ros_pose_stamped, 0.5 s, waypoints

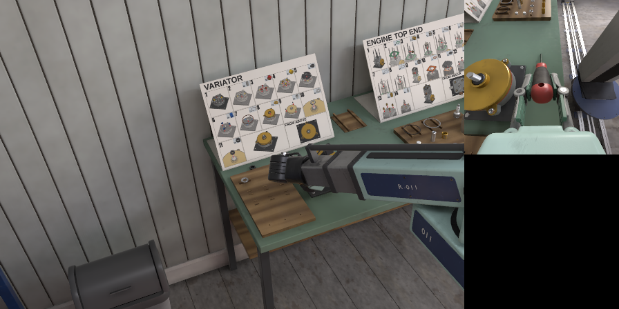R 128 -474 77, -83 -4 -56, -5 100 0, 31. Base. Camera 714 546 1120, -20 -76 -62, -94 33 -11
pose: {position: {x: 0.1280, y: -0.4738, z: 0.0773}, orientation: {x: 0.022, y: -0.882, z: 0.012, w: 0.471}}
gripper: {position: 0.0313}
base: {forward: 0.0000, left: 0.0000, turn_left: 0.000}

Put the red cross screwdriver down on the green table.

pose: {position: {x: 0.1493, y: -0.4729, z: 0.0175}, orientation: {x: 0.020, y: -0.887, z: 0.009, w: 0.461}}
gripper: {position: 0.0226}
base: {forward: -0.0001, left: 0.0000, turn_left: 0.000}
